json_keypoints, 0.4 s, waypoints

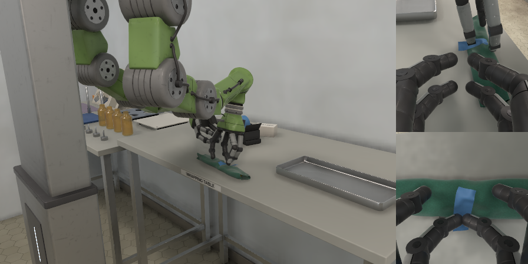R 421 -16 916, -27 0 -96, 8 100 -2, 65, tips 18 -41 146, 18 41 147, -18 6 145, -18 -6 145. L 483 107 952, -19 -89 -40, -98 21 0, 10, tips 19 13 147, 18 -13 146, -18 -12 147, -18 12 147. Base. Camera -327 -847 1321, 59 76 -27, 78 -62 -4
{"right": {"points": [453.2, -15.8, 1031.7, 417.8, -58.6, 917.0, 424.7, 26.5, 915.0], "thumb": [18.4, -40.6, 146.2], "index": [18.4, 40.8, 146.6], "middle": [-18.4, 6.4, 145.1], "ring": [-18.4, -6.3, 145.2]}, "left": {"points": [505.8, 214.3, 1000.5, 468.1, 110.1, 952.0, 497.2, 103.9, 951.9], "thumb": [18.5, 12.9, 147.0], "index": [18.4, -12.8, 146.5], "middle": [-18.4, -12.4, 146.8], "ring": [-18.4, 12.5, 146.7]}, "base": [0.0, 0.0, 0.000]}

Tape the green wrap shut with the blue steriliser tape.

{"right": {"points": [468.8, -15.9, 1029.9, 420.5, -58.3, 919.9, 431.1, 26.6, 915.8], "thumb": [18.3, -40.6, 146.2], "index": [18.4, 40.6, 146.3], "middle": [-18.4, 6.3, 145.1], "ring": [-18.4, -5.7, 145.0]}, "left": {"points": [505.6, 214.2, 1000.6, 468.0, 110.1, 952.1, 496.9, 103.9, 952.0], "thumb": [18.5, 12.1, 146.3], "index": [18.4, -13.4, 146.8], "middle": [-18.4, -12.3, 147.0], "ring": [-18.4, 12.4, 147.0]}, "base": [-0.1, 0.0, 0.000]}
